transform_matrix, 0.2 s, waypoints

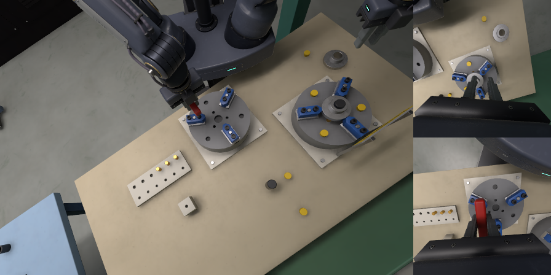R 337 -88 224, 0 0 -100, -42 91 0, 20. L 303 398 292, 0 -1 -100, 0 100 -1, 24. Base. Camera 638 22 763, -31 -14 -94, 13 97 -19
right matrix: -0.910 -0.415 -0.004 0.337 -0.415 0.910 0.001 -0.088 0.003 0.002 -1.000 0.224; gripper: 0.020
left matrix: -1.000 0.004 0.000 0.303 0.004 1.000 -0.006 0.398 0.000 -0.006 -1.000 0.292; gripper: 0.024
base: 0.000 0.000 0.000

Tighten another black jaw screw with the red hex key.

right matrix: -0.904 -0.428 -0.005 0.338 -0.428 0.904 0.000 -0.089 0.004 0.002 -1.000 0.231; gripper: 0.000
left matrix: -1.000 0.004 0.000 0.303 0.004 1.000 -0.005 0.398 0.000 -0.005 -1.000 0.292
